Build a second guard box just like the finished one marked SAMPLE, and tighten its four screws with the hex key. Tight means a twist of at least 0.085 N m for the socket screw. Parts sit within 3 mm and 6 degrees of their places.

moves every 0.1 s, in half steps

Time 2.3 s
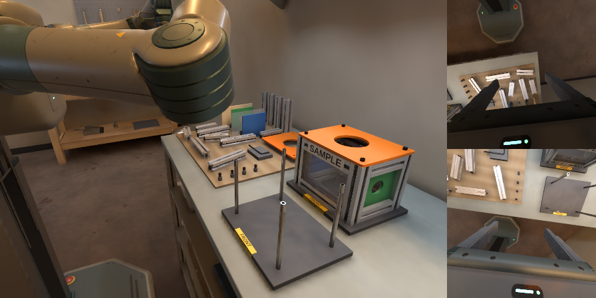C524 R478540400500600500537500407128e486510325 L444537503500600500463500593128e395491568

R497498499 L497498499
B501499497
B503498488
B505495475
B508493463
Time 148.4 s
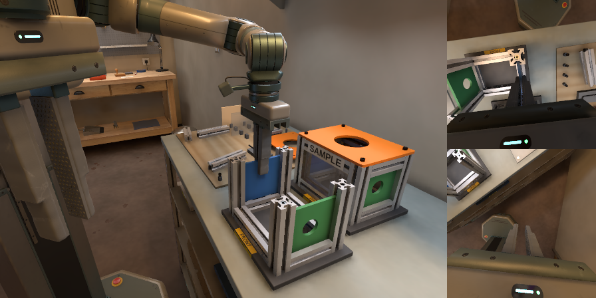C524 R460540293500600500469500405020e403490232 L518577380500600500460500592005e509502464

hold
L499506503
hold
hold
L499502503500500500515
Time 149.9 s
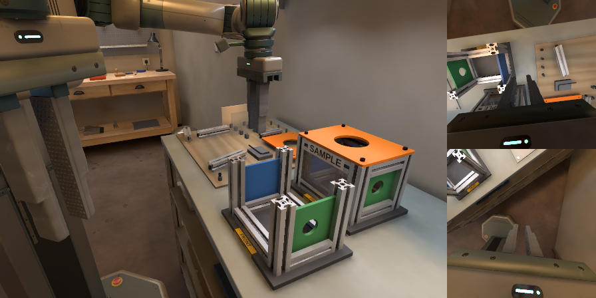C524 R460540293500600500469500405020e403490232 L517556399501600500460501592028e506491484

L489498641
L486502640e435488624
L487504637e429484620
L489506637e425480611
L491506636
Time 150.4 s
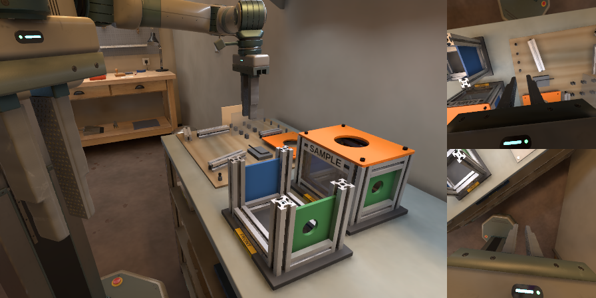C524 R460540293500600500469500405020e403490232 L515557433501600500460501592028e491488512

L491506636
L492506638
L492506638
L494508637
L494510637
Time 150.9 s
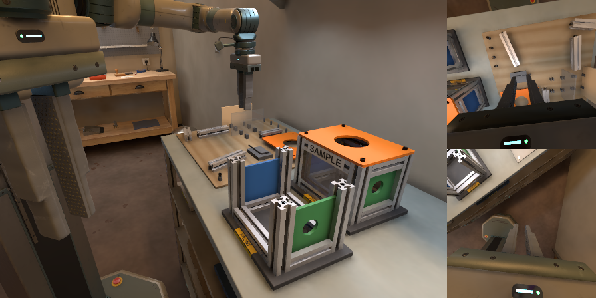C524 R460540293500600500469500405020e403490232 L514559463500600500460501592028e470484533

L494512637
L493512635
L491512636
L492512638
L493514639
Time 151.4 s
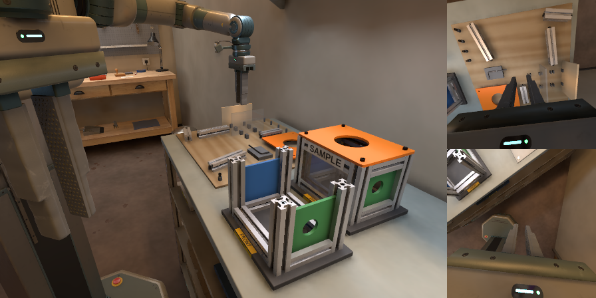C524 R460540293500600500469500405020e403490232 L512562494500600499460501592028e449479546

L494514637
L493514635
L492514633
L491516631e457490513
L491518631e466494511
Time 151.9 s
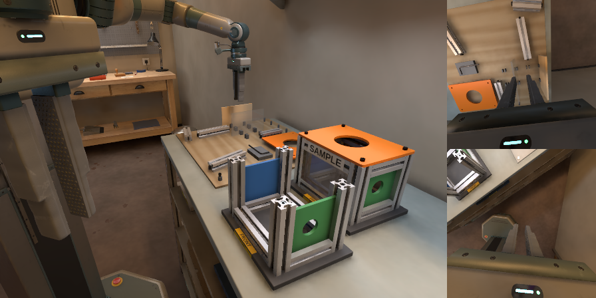C524 R460540293500600500469500405020e403490232 L511567524500600499460500592028e435474550

L490522629e473498508
L493524611
L493526582
L497518547
hold
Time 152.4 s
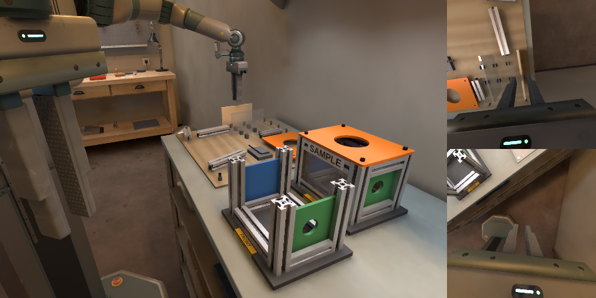C524 R460540293500600500469500405020e403490232 L510572544500600499460501592028e431473551

hold
hold
hold
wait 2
L497496497
L496496495
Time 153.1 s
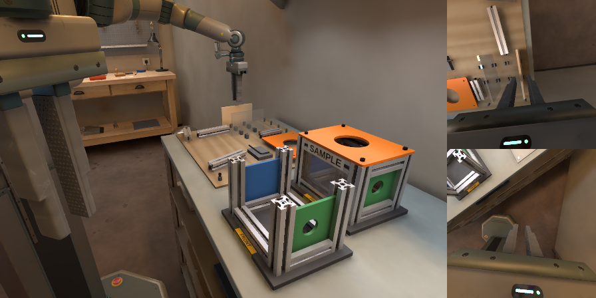C524 R460540293500600500469500405020e403490232 L510572544500600500460500592028e431473551

hold
hold
hold
L499518498
L500540500
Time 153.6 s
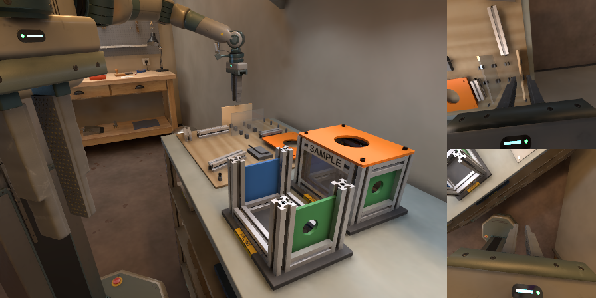C524 R460540293500600500469500405020e403490232 L510573543500600500460500592028e431473551

L502560499
L500564500
L497552499
L496534500
L497516499
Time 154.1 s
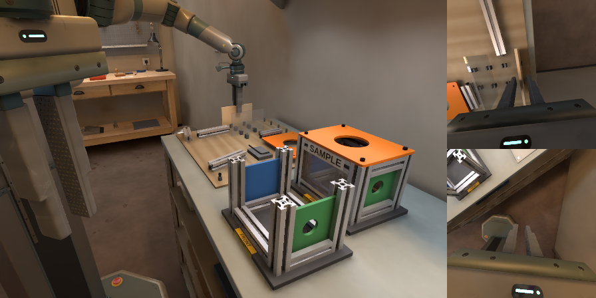C524 R460540293500600500469500405020e403490232 L511585544500600500460500592028e436476550

L497504499
hold
L497498499500500500472
hold
hold
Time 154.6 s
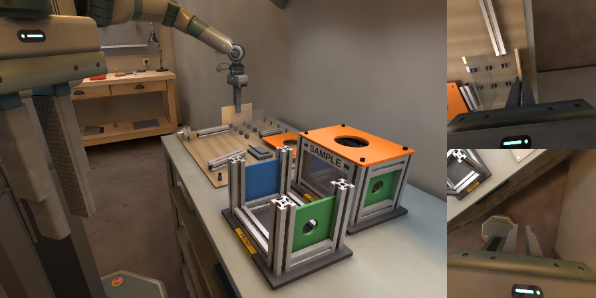C524 R460540293500600500469500405020e403490232 L511586544500600500460500592005e437476550

hold
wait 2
L497470499
L497440499
L500402496
L500382485
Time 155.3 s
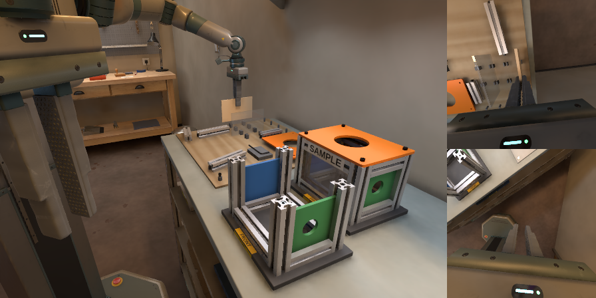C524 R460540293500600500469500405020e403490232 L511575543500600500460500592005e433474551

L505382458500494500500
L511398427500488500500e498500501
L514420399501480502500e520510495
L515434383500474500500e533514491
L517446376498468501500
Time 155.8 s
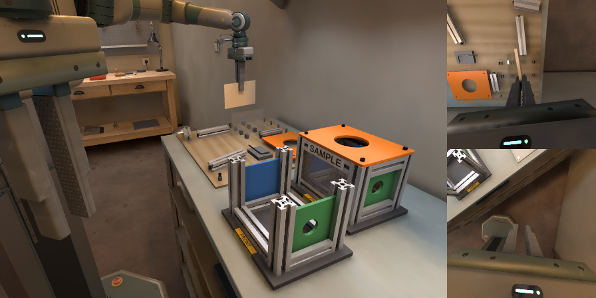C524 R460540293500600500469500405020e403490232 L514556525500600501448500586005e433473551

L518452374498466501500
L517460372498464501500
L519466371500464500500
L518470369500464500500
L517474367498464501500
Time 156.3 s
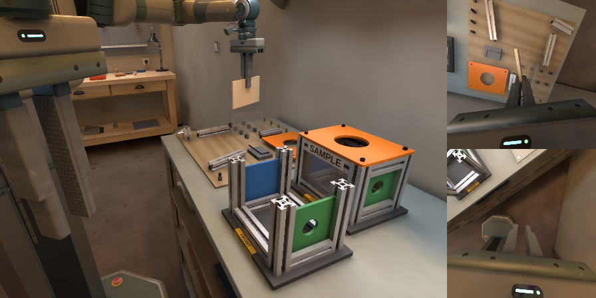C524 R460540293500600500469500405020e403490232 L518548497500600501427499568005e447477546

L516478365498464501500
L518480365497464499500e596512450
L519482366499464498500
L520482368500462500500
L520484368500462500500
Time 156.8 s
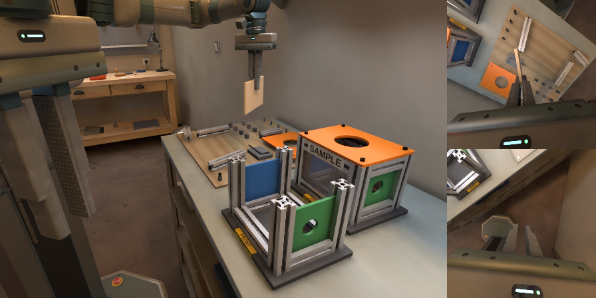C524 R460540293500600500469500405020e403490232 L523544467500600500411500545005e468480535

L520486368500464500500
L520486368499464498500
L519486366499464498500
L519486366499464498500
L517488367498464501500
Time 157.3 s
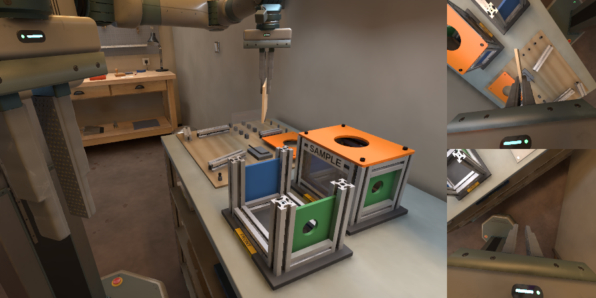C524 R460540293500600500469500405020e403490232 L528542438500600501402500518005e489483515

L520488368498464501500e575500394
L522490369499464498500
L524492368499464498500
L522496369499464498500
L521498367499464498500
